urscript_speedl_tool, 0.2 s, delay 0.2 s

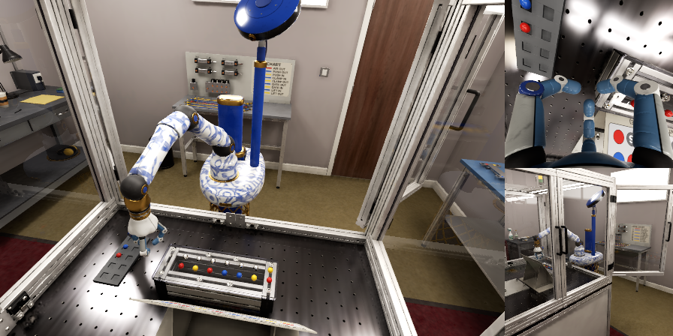R -319 702 597, 0 100 0, 95 0 -32, 27, tips 0 -22 133, 19 11 133, -18 11 133. Base. Camera 1682, 3 52 85, 100 -5 0

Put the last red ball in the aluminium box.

speedl(in_tool([0.003, -0.237, 0.046, 0.00, 0.00, 0.00]), a=5)
rq_move(207)
set_thumb([0.000, 0.000, 0.000])
set_index([0.000, 0.000, 0.000])
set_middle([0.000, 0.000, 0.000])
set_base([0.000, 0.000, 0.00])
